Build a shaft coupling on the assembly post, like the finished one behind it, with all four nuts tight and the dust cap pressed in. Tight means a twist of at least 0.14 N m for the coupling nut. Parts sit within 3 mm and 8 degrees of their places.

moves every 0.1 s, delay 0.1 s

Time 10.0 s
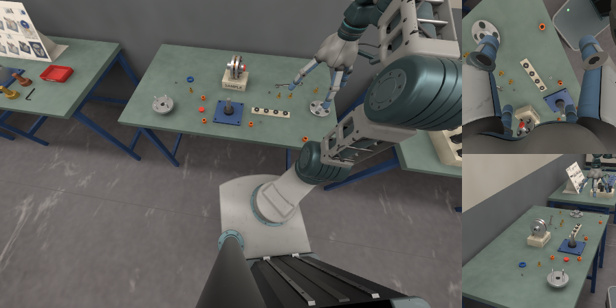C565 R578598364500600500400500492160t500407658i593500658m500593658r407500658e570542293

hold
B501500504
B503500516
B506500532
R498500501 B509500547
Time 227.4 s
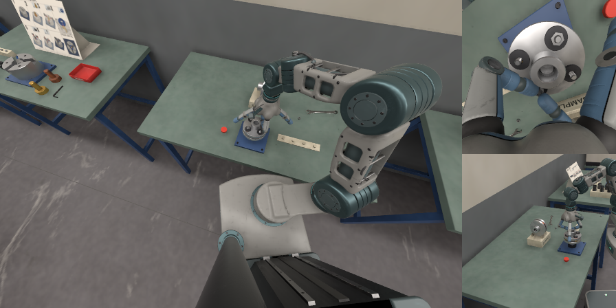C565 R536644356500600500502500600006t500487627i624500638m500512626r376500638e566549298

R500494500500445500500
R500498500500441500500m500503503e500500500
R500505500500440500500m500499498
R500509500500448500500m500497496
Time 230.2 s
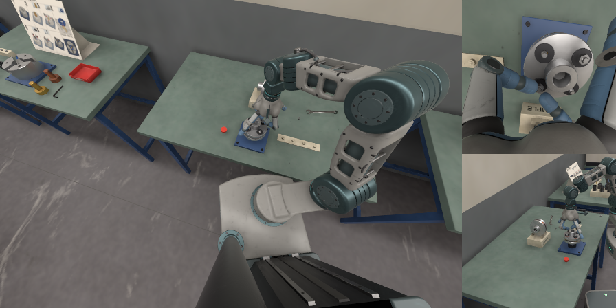C565 R536643356500600500435500576009t500485630i624500638m500513628r376500638e567548298

R500509500500489500500t500502498
R500506499500533499500t500501499
R500504500500556499500m500500501
R500503500500561500500
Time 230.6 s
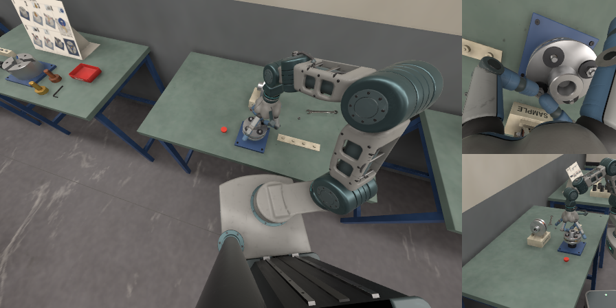C565 R537646356500600500436500577008t500486628i624500638m500513626r376500638e566548299

R500501500500561500500
R500499500500557500500t500501500m500500503e498504498
R500500500500537500500
hold
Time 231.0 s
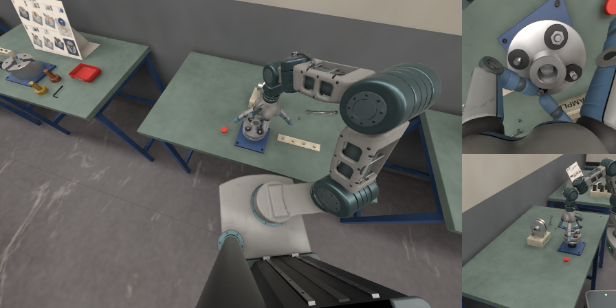C565 R537645356500600500516500599008t500486628i624500638m500513627r376500638e565549298

R500501500
R500501500500501500500t500502499
hold
hold
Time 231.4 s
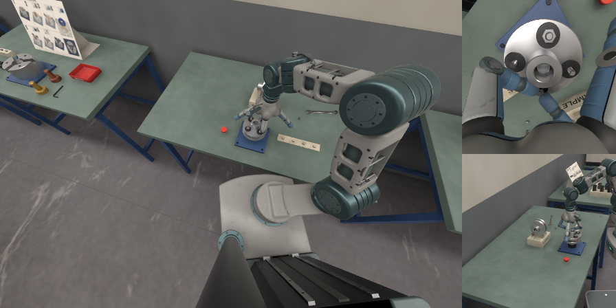C565 R537645356500600500518499598007t500487628i624500638m500513628r376500638e565549298

Rm500499501
R500500500500496500500
R500496500500476500500
R500492500499454500500
R500493500499443500500
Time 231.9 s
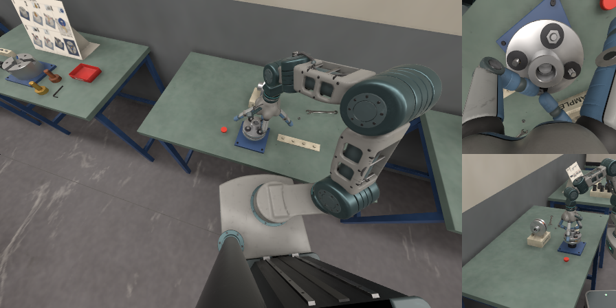C565 R537645356500600501504499600007t500488628i624500638m500513629r376500638e566549297

R499498500500441500500t500499500m500500499
R500505500500440500500e499501502
R500509500500448500500e497504504
R500509500500489500500
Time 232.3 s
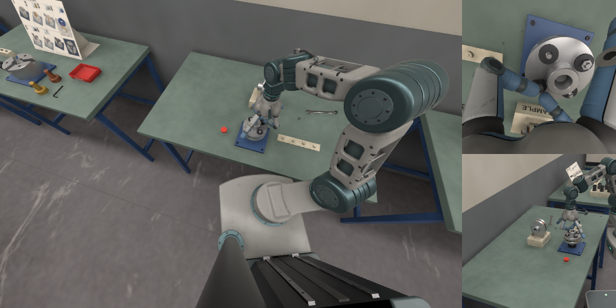C565 R536644356500600500427500568006t500488627i624500638m500512628r376500638e566548298

R500506500500534499500
R500505499500556499500m500501501
R500505500500561500500t500500502m500501502
R500503500500562500500
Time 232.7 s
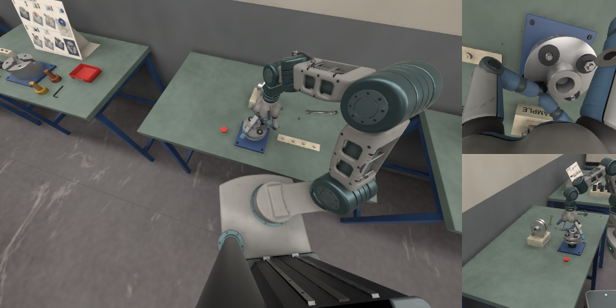C565 R536645356500600500445500583006t500487626i624500638m500512626r376500638e566548298

R500501500500553500500t500499503m500501503e499503497
R500496500500512500500m500501503
R500493500500468500500
R500494501499445500500
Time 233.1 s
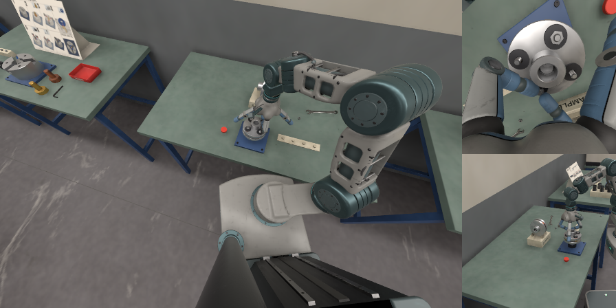C565 R537645356500600500502500600007t500487628i624500638m500513628r376500638e566549298

R500498500500441500500t500500499m500499499
R500504499500440500500e499501501
R500509500500448500500
R500509500500489500500
